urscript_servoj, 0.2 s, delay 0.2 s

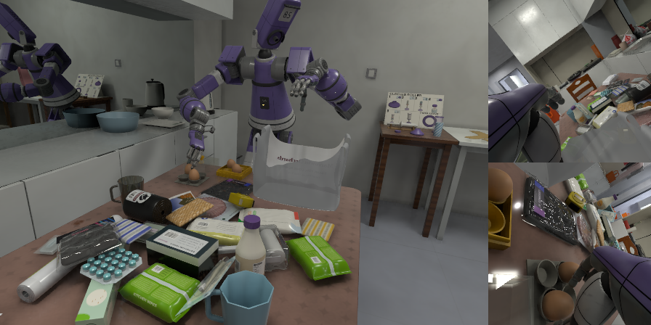R joints 74 34 -68 86 31 -49 6, 612 -129 59, 29 -29 -91, 72 70 0, 35, tips 15 13 124, 15 81 125, 6 44 74, -10 40 66. L joints 46 54 -2 129 41 -73 30, 528 283 336, 45 -4 -89, -89 7 -45, 96, tips 15 26 115, 21 -120 115, 4 -120 116, -13 -121 113. Torso joints 446. Base. Camera 1649 510 465, -89 -34 -31, -37 93 4
servoj([1.2979, 0.5984, -1.1890, 1.4990, 0.5356, -0.8604, 0.1011]) # right
rq_move(163) # right
set_thumb([0.015, 0.013, 0.124]) # right
set_index([0.015, 0.081, 0.125]) # right
set_middle([0.006, 0.044, 0.074]) # right
set_ring([-0.010, 0.040, 0.066]) # right
servoj([0.8108, 0.9466, -0.0322, 2.2443, 0.7179, -1.2679, 0.5171]) # left
rq_move(0) # left
set_thumb([0.015, 0.026, 0.115]) # left
set_index([0.021, -0.120, 0.115]) # left
set_middle([0.004, -0.120, 0.116]) # left
set_ring([-0.013, -0.121, 0.113]) # left
set_torso([0.446])
set_base([0.000, 0.000, 0.0000])

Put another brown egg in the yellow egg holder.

servoj([1.2669, 0.5772, -1.1933, 1.4490, 0.5036, -0.8116, 0.1025]) # right
rq_move(162) # right
set_thumb([0.015, 0.013, 0.125]) # right
set_middle([0.004, -0.120, 0.117]) # left
